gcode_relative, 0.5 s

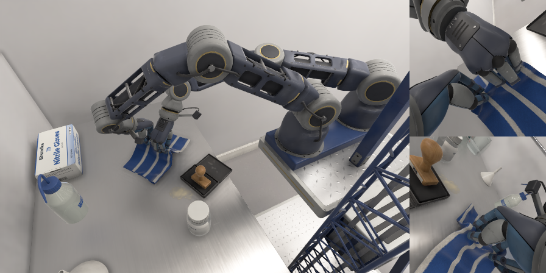R 372 565 53, 2 5 -100, -56 83 3, 0, tips 12 31 105, 18 43 105, 3 44 105, -10 39 103. L 438 604 57, 0 0 -100, -61 79 0, 0, tips 14 -31 104, 16 -44 106, 3 -41 105, -11 -38 103. Camera -163 643 646, 64 -28 -71, -42 -91 -2

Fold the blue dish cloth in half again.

T1 G91 G1 X-16.6 Y27.3 Z76.0 A15.1 B3.2 C-0.4 S0.0
T2 G91 G1 X-16.9 Y30.6 Z75.2 A0.0 B0.1 C5.4 S0.0
